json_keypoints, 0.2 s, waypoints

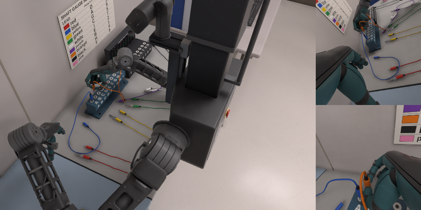R 536 -75 144, 0 63 -78, 100 1 0, 1, tips 18 35 107, 21 57 108, 6 45 63, -11 43 56. L 444 287 225, 0 0 -100, -34 94 0, 96, tips 15 12 123, 21 -106 124, 4 -106 125, -13 -107 122. Base. Camera -126 666 1148, 26 -60 -76, -90 -43 3
{"right": {"points": [535.7, -150.5, 237.0, 525.1, -74.8, 143.9, 546.4, -74.7, 144.0], "thumb": [17.7, 34.5, 106.5], "index": [21.4, 56.9, 108.4], "middle": [6.2, 44.8, 62.7], "ring": [-10.7, 42.9, 55.7]}, "left": {"points": [443.9, 286.5, 345.4, 423.8, 341.3, 225.6, 463.8, 232.4, 225.2], "thumb": [15.0, 12.0, 123.1], "index": [21.1, -105.7, 124.2], "middle": [4.0, -106.2, 125.3], "ring": [-12.5, -106.9, 121.5]}, "base": [0.0, 0.0, 0.000]}

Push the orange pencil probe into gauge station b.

{"right": {"points": [535.6, -149.8, 233.6, 525.9, -74.2, 140.4, 545.9, -74.1, 140.6], "thumb": [18.8, 42.2, 102.7], "index": [20.3, 49.5, 104.2], "middle": [6.2, 44.9, 62.6], "ring": [-10.7, 42.5, 55.1]}, "left": {"points": [444.2, 286.5, 345.5, 424.2, 341.3, 225.6, 464.2, 232.4, 225.3]}}
